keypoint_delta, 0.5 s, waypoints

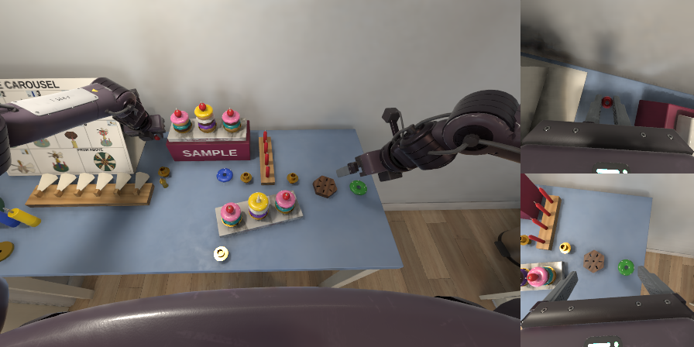R 267 484 340, -11 90 41, 97 1 26, 110. L -376 597 563, -8 91 42, 98 0 18, 20. Base. Head -2 56. Camera 637, 0 83 55, 100 0 0

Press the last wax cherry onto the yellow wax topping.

R500500500 L527417447493500499509500501 B500500500
